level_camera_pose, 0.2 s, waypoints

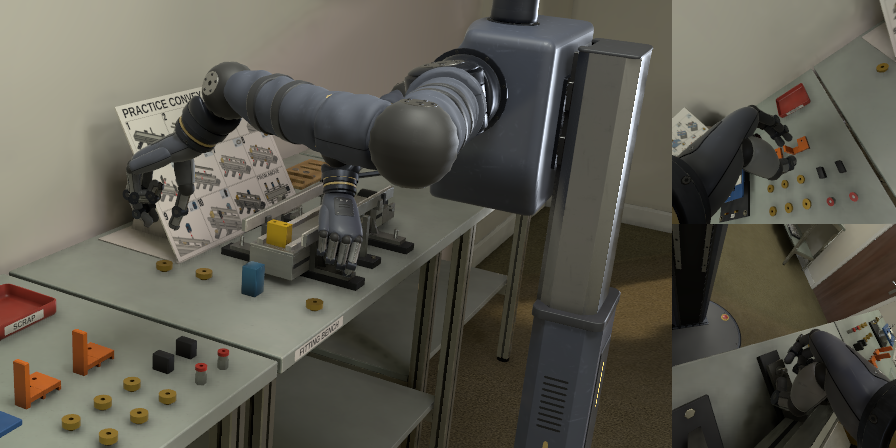R 57 661 1612, -9 99 5, 18 6 -98, 12, tips 17 28 107, 17 66 108, 6 44 73, -10 41 62, -22 40 56. L -207 461 1282, 0 100 0, 94 0 -34, 21, tips 15 -28 125, 24 -65 125, 6 -64 125, -10 -40 66, -21 -39 60. Base. Camera 684, 2 33 94, 100 -7 0
R514665653491599505518506402012t500500500i500500500m500500500r500500500l500500500 L448615570500600500594500466021t500500500i500500500m500500500r500500500l500500500 B500500500

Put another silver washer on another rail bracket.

R514662653491599505518506402012i500499500r500499502l501499502 Lr500499499
